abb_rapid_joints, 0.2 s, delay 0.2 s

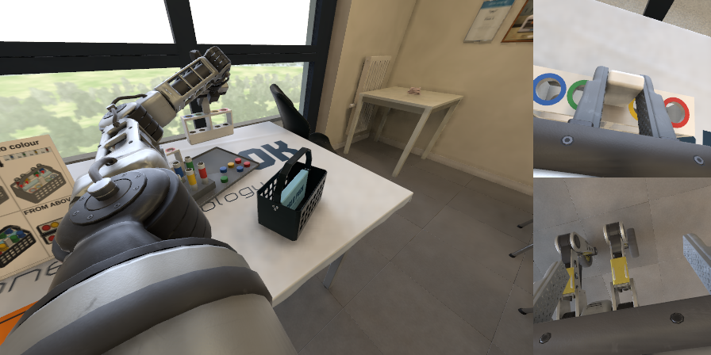R joints 107 49 -70 112 -65 115 -109, 351 -198 1047, 0 0 -100, 0 -100 0, 110. L joints 102 95 -79 73 -146 89 62, 268 811 1030, -7 79 -62, 100 9 0, 28. Torso joints 303. Base. Head 58 36. Camera 86 74 1191, 43 69 -59, 85 -53 0
T_ROB_R: MoveAbsJ [107.3,48.9,-69.9,111.7,-65.1,115.3,-109.5], vmax, fine, tool0;
T_ROB_R: g_MoveTo 110.0;
T_ROB_L: MoveAbsJ [101.8,95.0,-79.4,72.9,-146.2,89.0,62.4], vmax, fine, tool0;
T_ROB_L: g_MoveTo 27.6;
Set_torso [302.5];
Set_base [0.0,0.0,0.0];
Set_head [58.0,35.9];

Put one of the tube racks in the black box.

T_ROB_R: MoveAbsJ [107.6,48.8,-69.8,111.4,-64.9,115.6,-109.5], vmax, fine, tool0;
T_ROB_L: MoveAbsJ [105.0,102.6,-78.3,86.8,-139.2,86.0,52.5], vmax, fine, tool0;
T_ROB_L: g_MoveTo 17.5;
Set_torso [300.0];
Set_head [57.9,35.9];
